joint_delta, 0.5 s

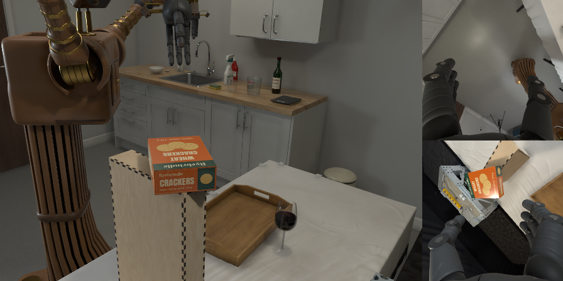R joints 8 141 101 -68 89 95, 417 -554 1495, 7 -49 -87, -2 87 -49, 105, tips 0 -63 145, 23 60 147, 0 60 147, -23 60 147. L joints -34 136 37 144 -98 56, 508 687 1430, 0 0 -100, 0 -100 0, 126, tips 0 76 145, 23 -74 147, 0 -74 147, -23 -74 147. Torso joints 880. Camera 406 -1531 1618, 9 93 -36, 100 -9 3

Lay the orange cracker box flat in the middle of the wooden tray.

R491493661194523639498t500501500i500499501m500499501r500499501 L501500501500500501500
